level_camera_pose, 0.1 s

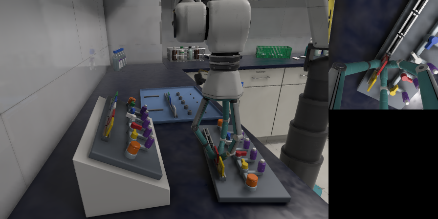R 122 285 403, 1 100 -5, 100 -1 -1, 4, tips 0 -11 199, 5 5 199, -6 5 199. Base. Camera 326, -1 38 92, 100 2 0
R531571351501600495600499499004t500500500i500500500m500500500 B500500500

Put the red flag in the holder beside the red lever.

R531571351501600495600499499017t500494500i507503500m493504500
